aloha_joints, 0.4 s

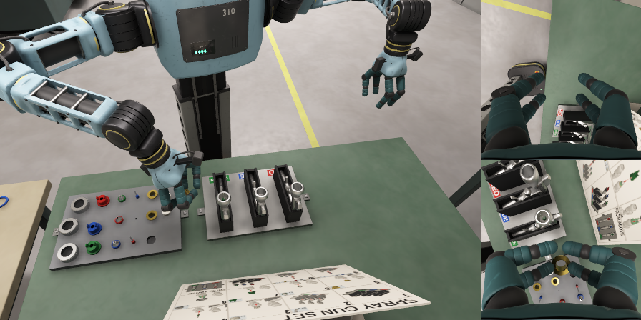R joints 100 67 -104 116 -84 61 -102, 473 -196 181, 21 34 -92, 85 -52 0, 5, tips 18 -11 106, 19 10 104, -19 17 109, -19 -17 109. L joints 62 96 -55 121 -86 89 21, 380 400 216, 9 -1 -100, 99 -9 9, 49, tips 19 33 131, 19 -33 131, -19 -33 131, -19 33 131. Torso joints 772. Base. Camera 830 -237 715, -59 26 -77, 40 92 1
[1.077, 1.668, -0.965, 2.110, -1.502, 1.558, 0.366, 0.44, 0.019, 0.033, 0.131, 0.019, -0.033, 0.131, -0.019, -0.033, 0.131, -0.019, 0.033, 0.131, 1.749, 1.171, -1.811, 2.021, -1.462, 1.064, -1.776, 0.04, 0.018, -0.011, 0.106, 0.019, 0.010, 0.104, -0.019, 0.017, 0.109, -0.019, -0.017, 0.109, 0.772, 0.000, 0.000, 0.000]

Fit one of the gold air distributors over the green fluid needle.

[1.082, 1.669, -0.959, 2.110, -1.496, 1.568, 0.367, 0.44, 0.019, 0.033, 0.131, 0.019, -0.034, 0.131, -0.019, -0.033, 0.131, -0.019, 0.033, 0.131, 1.780, 0.892, -1.837, 1.965, -1.503, 1.007, -1.540, 0.04, 0.019, -0.011, 0.106, 0.019, 0.010, 0.104, -0.019, 0.008, 0.103, -0.019, -0.008, 0.103, 0.769, 0.000, 0.000, 0.000]
